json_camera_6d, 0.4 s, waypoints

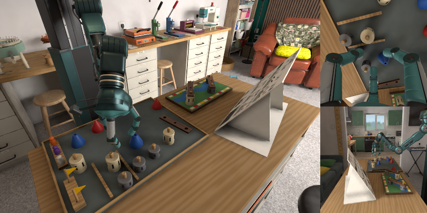R -120 85 515, 1 83 56, 5 -56 83, 49, tips 0 -33 152, 28 16 152, -28 16 152. Base. Camera 470, -2 -83 -56
{"arm": {"position": [-0.120, 0.085, 0.515], "rotation": [-0.998, -0.019, 0.052, 0.054, -0.558, 0.828], "gripper": 0.049, "thumb": [0.000, -0.033, 0.152], "index": [0.028, 0.016, 0.152], "middle": [-0.028, 0.016, 0.152]}, "base": [0.000, 0.000, 0.000]}

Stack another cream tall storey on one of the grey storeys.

{"arm": {"position": [-0.146, 0.112, 0.497], "rotation": [-0.997, -0.033, 0.071, 0.077, -0.551, 0.831], "gripper": 0.050, "thumb": [0.000, -0.033, 0.152], "index": [0.029, 0.017, 0.152], "middle": [-0.029, 0.017, 0.152]}, "base": [0.000, 0.000, 0.000]}
